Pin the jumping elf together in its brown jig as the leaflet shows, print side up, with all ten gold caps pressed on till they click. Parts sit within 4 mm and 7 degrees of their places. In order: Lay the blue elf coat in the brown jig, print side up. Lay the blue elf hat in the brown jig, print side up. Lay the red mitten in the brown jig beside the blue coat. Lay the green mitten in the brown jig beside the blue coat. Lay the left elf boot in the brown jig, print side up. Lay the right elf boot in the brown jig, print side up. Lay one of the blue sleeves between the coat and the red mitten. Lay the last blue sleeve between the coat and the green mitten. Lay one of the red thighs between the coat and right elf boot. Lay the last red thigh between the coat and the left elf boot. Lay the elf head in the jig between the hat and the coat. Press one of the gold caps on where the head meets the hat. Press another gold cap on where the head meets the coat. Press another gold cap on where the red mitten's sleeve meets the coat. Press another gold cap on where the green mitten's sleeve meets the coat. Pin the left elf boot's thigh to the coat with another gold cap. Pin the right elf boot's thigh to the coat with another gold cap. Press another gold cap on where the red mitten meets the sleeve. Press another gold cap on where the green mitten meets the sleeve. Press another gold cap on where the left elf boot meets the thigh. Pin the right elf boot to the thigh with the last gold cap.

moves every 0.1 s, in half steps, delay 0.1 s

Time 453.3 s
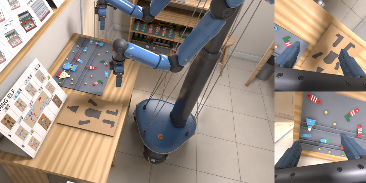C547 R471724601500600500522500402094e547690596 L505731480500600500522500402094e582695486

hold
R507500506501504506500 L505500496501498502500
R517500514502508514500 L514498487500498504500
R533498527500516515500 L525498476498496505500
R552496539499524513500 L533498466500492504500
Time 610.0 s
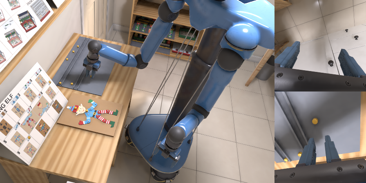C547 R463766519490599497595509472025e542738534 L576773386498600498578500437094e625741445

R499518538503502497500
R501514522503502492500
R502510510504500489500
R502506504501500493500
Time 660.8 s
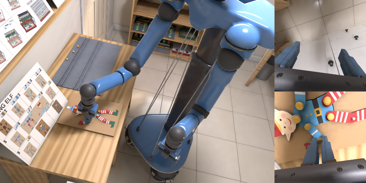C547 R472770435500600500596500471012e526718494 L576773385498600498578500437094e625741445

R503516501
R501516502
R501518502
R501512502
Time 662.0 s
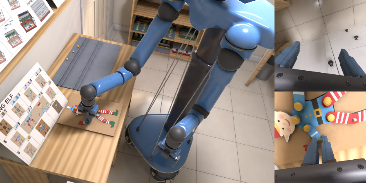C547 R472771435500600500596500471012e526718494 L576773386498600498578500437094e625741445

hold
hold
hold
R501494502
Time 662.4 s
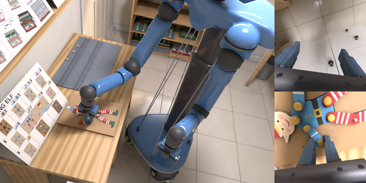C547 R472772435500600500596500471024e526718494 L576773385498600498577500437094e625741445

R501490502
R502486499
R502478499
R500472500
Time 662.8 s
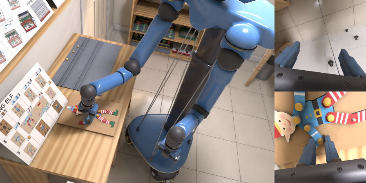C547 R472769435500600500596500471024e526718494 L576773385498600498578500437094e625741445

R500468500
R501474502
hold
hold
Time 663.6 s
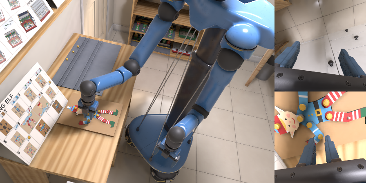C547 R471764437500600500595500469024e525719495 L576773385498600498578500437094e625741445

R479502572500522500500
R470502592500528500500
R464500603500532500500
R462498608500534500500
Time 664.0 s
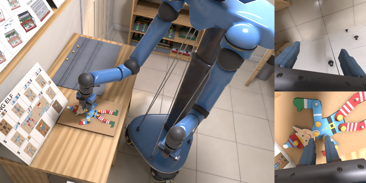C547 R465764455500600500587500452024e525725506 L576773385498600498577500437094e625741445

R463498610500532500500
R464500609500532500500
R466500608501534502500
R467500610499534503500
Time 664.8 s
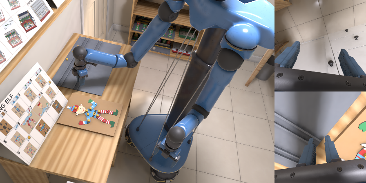C547 R449764504498600499552500414024e523729527 L576773385498600498578500437094e625741445

R467500610502532499500
R468502612502534499500
R466504613501534497500
R466502613501534497500
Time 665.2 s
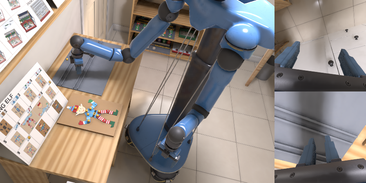C547 R442765529500600499528499404024e517727536 L576773385498600498578500437094e625741445

R464500614502534499500
R464498614503534501500
R467496610501532502500
R464496609501532502500
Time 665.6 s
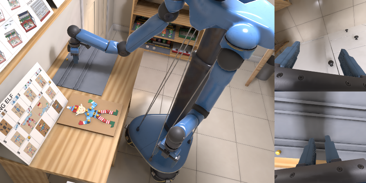C547 R434765554500600500502500400024e510721546 L576773385498600498578500437094e625741445

R463500605501532502500
R469506594500530500500
R475512578502524499500
R482514558503518501500
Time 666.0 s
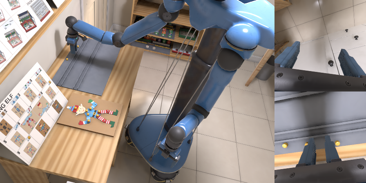C547 R426766576501600499479499402024e502712557 L576773386498600498577500437094e625741445

R488514538501512502500
R494514520501506502500
R496514511
R497508503
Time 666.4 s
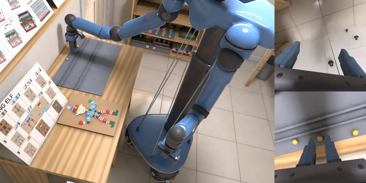C547 R424769584500600500471500404024e500709560 L576773385498600498578500437094e625741445

R498502501500502500500
hold
hold
R501508497
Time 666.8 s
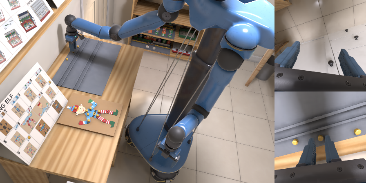C547 R423770584500600500470500404024e499708560 L576773385498600498577500437094e625741445

R501518497
R499522498
R497518499
R500512500
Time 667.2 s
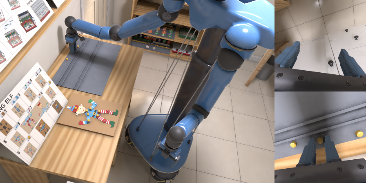C547 R423774584500600500470500404024e499708560 L576773385498600498577500437094e625741445

R501508502
hold
R500500500
hold
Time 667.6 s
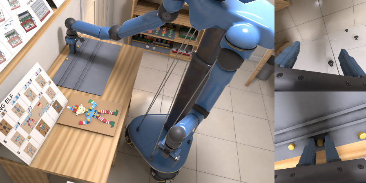C547 R423775584500600500470500404024e499708560 L576773385498600498578500437094e625741445

hold
R500500500500500500475
hold
hold
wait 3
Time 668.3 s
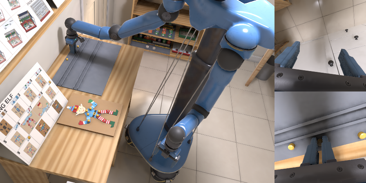C547 R423775584500600500470500404013e499708560 L576773385498600498578500437094e625741445

R500496500
R500492500
R500486500
R500478500
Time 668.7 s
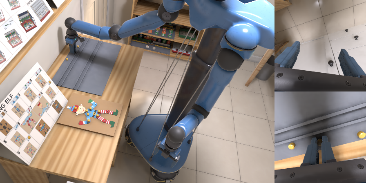C547 R423774584500600500470500404013e499708560 L576773385498600498578500437094e625741445

R500472500
R501468497
R501474497
hold
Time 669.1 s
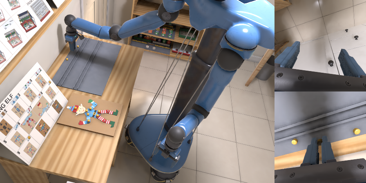C547 R423768584500600500470500404013e499708560 L576773385498600498578500437094e625741445

hold
hold
R505492487
R513484470
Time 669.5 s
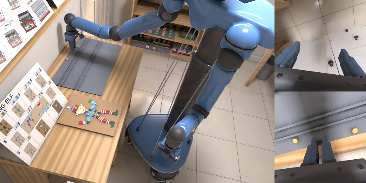C547 R423767583500600500470500404013e500709559 L576773386498600498577500437094e625741445

R523486448
R533492429
R541496413
R547500401
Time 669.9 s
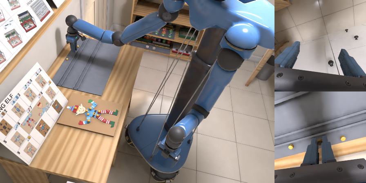C547 R429765570500600500470500404013e508719551 L576773385498600498578500437094e625741445

R551500395
R549498392500500500500
R547498392499500503500
R546498395498500505500
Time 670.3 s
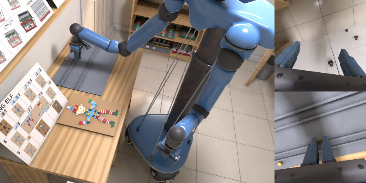C547 R440764547499600501470500404013e519728541 L576773385498600498578500437094e625741445

R544498396499500507500
R543500394499498507500
R543500394496498506500
R544502396496500506500
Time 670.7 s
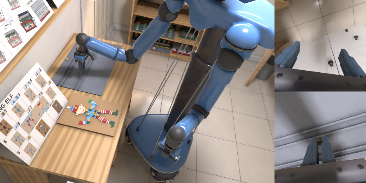C547 R450764524493600500471498404013e529733533 L576773385498600498578500437094e625741445

R548502394495500504500
R550500393
R549500392496500500500
R548500390495500498500
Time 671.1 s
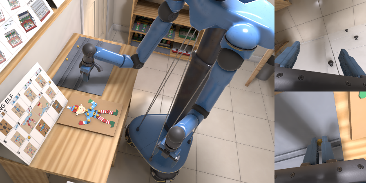C547 R461764501491600498471495404013e537736527 L576773385498600498578500437094e625741445

R550500393
R548502399498500496500
R542508410499500494500
R535512424499500494500
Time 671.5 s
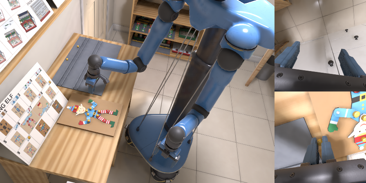C547 R472765478493600496471494404013e538735520 L576773385498600498578500437094e625741445

R526514445501500493500
R518514466503500492500
R511514480504500494500
R507512491504500494500
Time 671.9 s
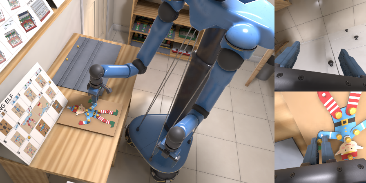C547 R477768467498600499471498404013e537733515 L576773385498600498577500437094e625741445

R503506497
hold
hold
R500502500
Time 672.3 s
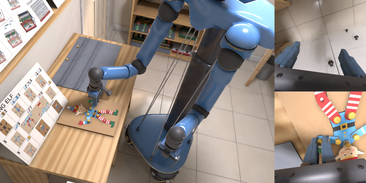C547 R478769466500600500471500404013e537733515 L576773385498600498578500437094e625741445

R500508500
R498512501
R498512501
R501512502
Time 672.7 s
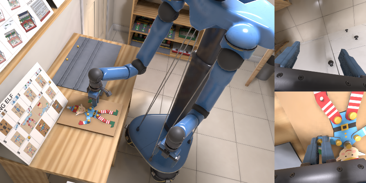C547 R477771466500600500471500404013e537733515 L576773385498600498578500437094e625741445

R501514502
R501512502
R501514502
R500506500
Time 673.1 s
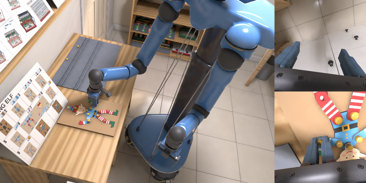C547 R477773466499600500471499404013e538733515 L576773386498600498578500437094e625741445

R498500501
hold
R500500500
hold
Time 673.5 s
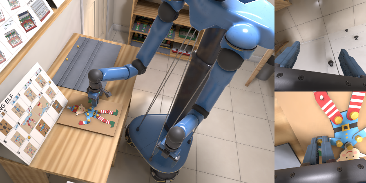C547 R477772466500600500471500404013e537733515 L576773385498600498578500437094e625741445

R500500500
R500500500500500500515
R500500500500500500512
hold
hold
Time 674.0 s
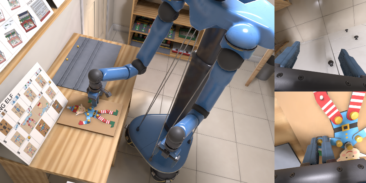C547 R477772466500600500471500404026e537733515 L576773385498600498578500437094e625741445

hold
R500494500
R500488500
R500480500
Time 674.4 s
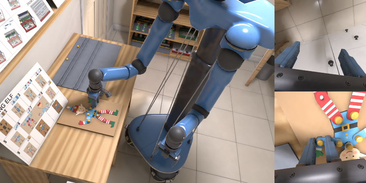C547 R477772466500600500471500404025e537733515 L576773385498600498578500437094e625741445

R500474500
R497470499497500503500
R497470499494500507500
R500482500
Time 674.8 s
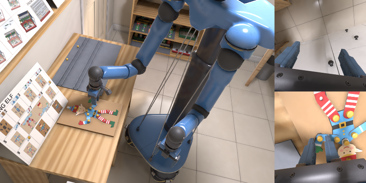C547 R477766466498600498471498404025e537733515 L576773385498600498578500437094e625741445

hold
hold
R491498510497500503500
R483496525496500506500
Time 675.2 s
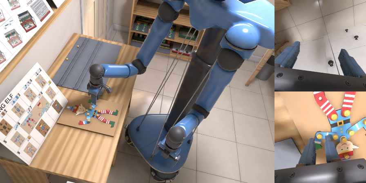C547 R477765466497600497471496404025e537733515 L576773385498600498578500437094e625741445

R474498546498500505500
R464500563
R452500580
R443500590
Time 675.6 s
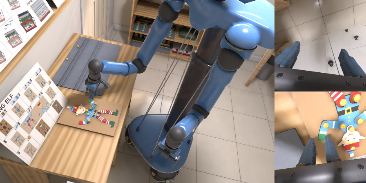C547 R470764477494600495471494404025e536734521 L576773385498600498577500437094e625741445

R442500593503500501500
R443500595504500500500
R444498596504500498500
R444498596503500497500
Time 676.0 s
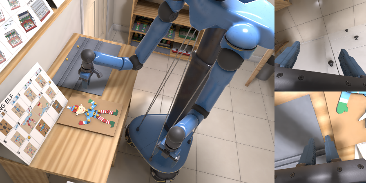C547 R457764498494600497471495404025e530733526 L576773385498600498578500437094e625741445

R446498596504500494500
R447498595504500494500
R445498594503500497500
R444498592
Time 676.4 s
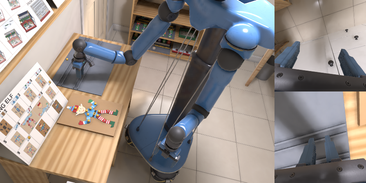C547 R444764519498600498471498404025e519728533 L576773385498600498578500437094e625741445

R443498595502500499500
R443500595
R442500593
R442502593
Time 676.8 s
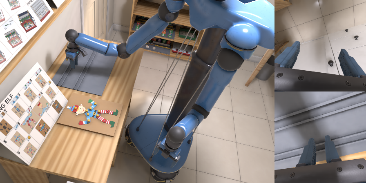C547 R432764540500600499471499404025e508721541 L576773385498600498578500437094e625741445

R449506583502500499500
R458510568
R469512548
R479514531
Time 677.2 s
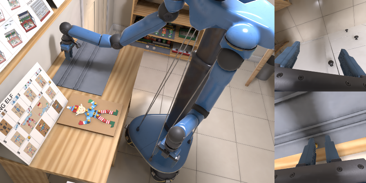C547 R421766557501600499471500404025e499711548 L576773386498600498577500437094e625741445

R486514517
R493512509
R497506503
hold
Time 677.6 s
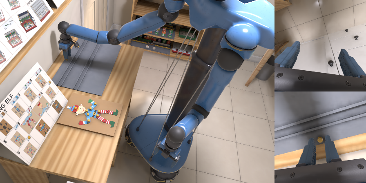C547 R418769561500600500471500404025e497708549 L576773385498600498578500437094e625741445

R500500500
hold
R500502500
R502510499
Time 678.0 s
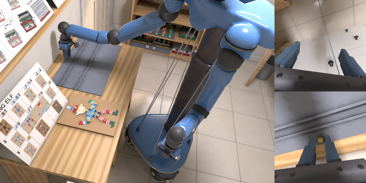C547 R418769561500600500471500404025e497708549 L576773385498600498577500437094e625741445

R502518499
R502522499
R500520500
R500516500
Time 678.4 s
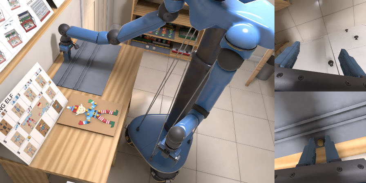C547 R418774561500600500471500404025e497708549 L576773385498600498577500437094e625741445

R500510500
hold
R500500500
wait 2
R500500500500502500475
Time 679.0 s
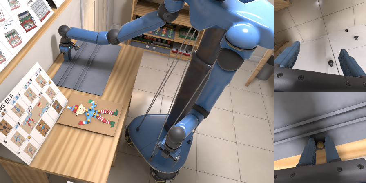C547 R418775561500600500471500404025e497708549 L576773385498600498578500437094e625741445

hold
hold
hold
hold
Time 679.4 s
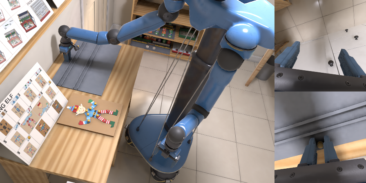C547 R418775561500600500470500404013e497708549 L576773385498600498578500437094e625741445

hold
R500496500
R500492500
R501486502
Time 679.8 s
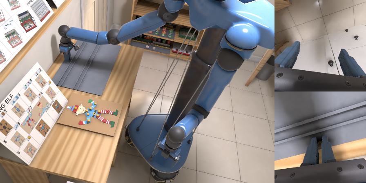C547 R418775561500600500470500404013e497708549 L576773385498600498578500437094e625741445

R503478501
R503470501
R503466501
R501472502
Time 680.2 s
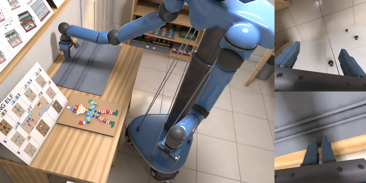C547 R418769561500600500470500404013e497709549 L576773385498600498578500437094e625741445

hold
hold
hold
R507492486
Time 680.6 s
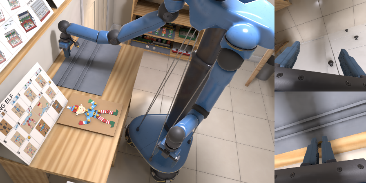C547 R418767561500600500470500404013e497709549 L576773385498600498578500437094e625741445

R518484471
R531486450
R540490432
R550494415
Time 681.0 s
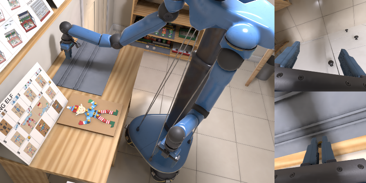C547 R424764551499600500470500404013e504716544 L576773386498600498578500437094e625741445

R558496403
R561500399
R562502401
R562502401500498500500
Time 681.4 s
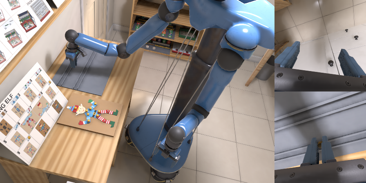C547 R438764529499600500470500404013e515726535 L576773385498600498578500437094e625741445

R563500399499500503500
R560498398498500505500
R560500398496500506500
R560502398496500506500
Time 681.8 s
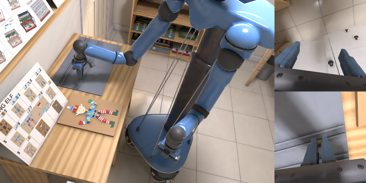C547 R451764507495600499471498404013e527732528 L576773385498600498578500437094e625741445

R559502396495500504500
R562502397
R564502400496500500500
R562502401
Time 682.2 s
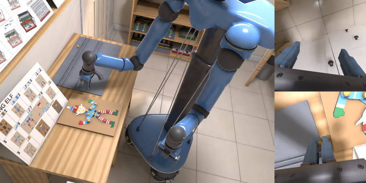C547 R466764485493600497471495405013e535734522 L576773385498600498578500437094e625741445

R559502400
R560502398497500497500
R564502396498498496500
R565500398500498496500
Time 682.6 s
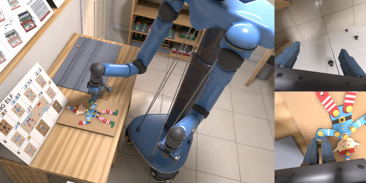C547 R479765462494600496471495404013e539734514 L576773385498600498577500437094e625741445

R564500402502500495500
R557504414503500492500
R546510430505500491500
R532512449
